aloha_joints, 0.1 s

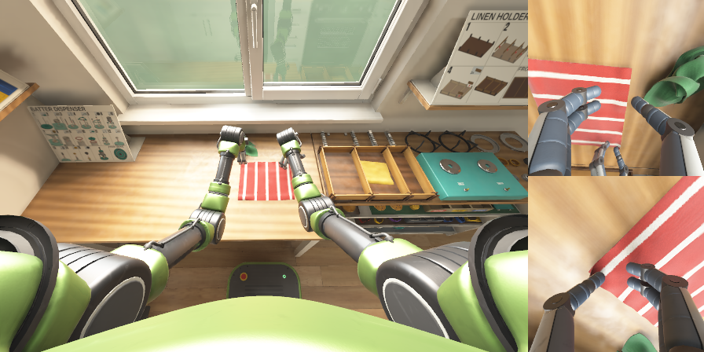R joints -12 31 65 -25 -75 -128, 670 -124 809, -10 8 -99, -79 60 13, 30, tips 0 -24 146, 12 22 146, -12 23 147. L joints -11 24 85 -3 -69 -168, 668 104 871, -1 -8 -100, 100 0 -1, 42, tips 0 30 146, 12 -29 147, -12 -29 147. Torso joints 606. Base. Head 0 58. Camera 104 0 1597, 53 0 -85, 0 -100 0
[-0.187, 0.423, 1.476, -0.057, -1.202, -2.927, 0.33, 0.000, 0.030, 0.146, 0.012, -0.029, 0.147, -0.012, -0.029, 0.147, -0.215, 0.534, 1.140, -0.439, -1.306, -2.235, 0.23, 0.000, -0.024, 0.146, 0.012, 0.022, 0.146, -0.012, 0.023, 0.147, 0.606, 0.000, 0.000, 0.000, -0.001, 1.013]

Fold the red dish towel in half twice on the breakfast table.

[-0.187, 0.423, 1.477, -0.057, -1.202, -2.927, 0.34, 0.000, 0.031, 0.145, 0.012, -0.029, 0.147, -0.012, -0.029, 0.147, -0.210, 0.544, 1.106, -0.462, -1.271, -2.225, 0.24, 0.000, -0.024, 0.146, 0.012, 0.023, 0.146, -0.012, 0.023, 0.147, 0.606, 0.000, 0.000, 0.000, -0.001, 1.013]
